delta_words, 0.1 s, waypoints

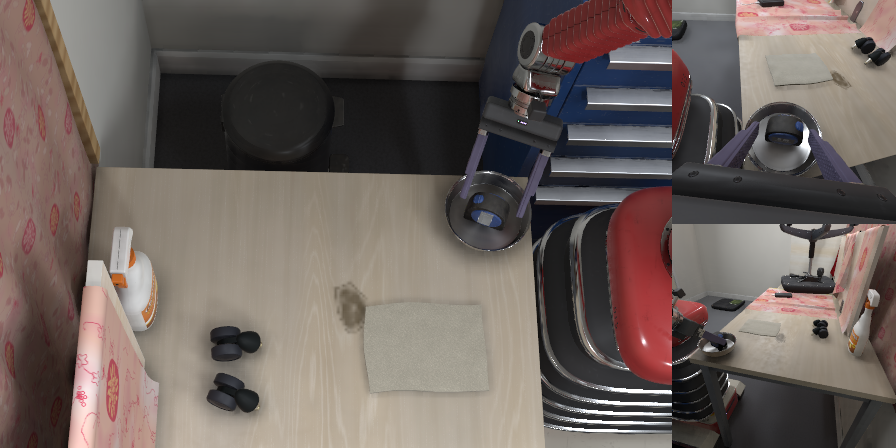R 348 1735 756, -23 72 -65, -94 -1 33, 89. Camera 1800, 4 93 38, 100 -5 0

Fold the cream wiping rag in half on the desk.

R up 30 tipaway 6 ccw 2 close 40
